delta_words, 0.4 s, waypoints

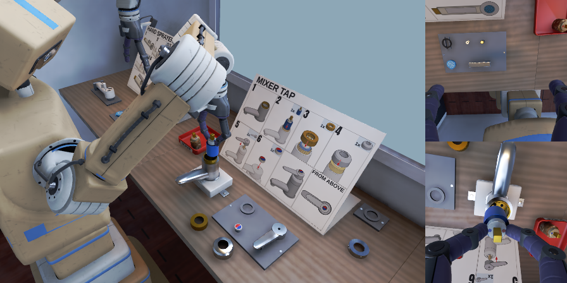R 2 501 655, -3 100 4, -71 -5 70, 19, tips 0 -17 145, 0 19 146. L -247 407 929, 0 100 0, 64 0 -77, 126, tips 0 75 146, 0 -74 147. Base. Camera 677, 0 62 79, 100 0 0

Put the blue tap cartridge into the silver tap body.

R left 6 down 5 away 6 tipaway 1 cw 3 tipleft 1 close 15t500514494i500473487 L right 0 tipaway 0 B500500500
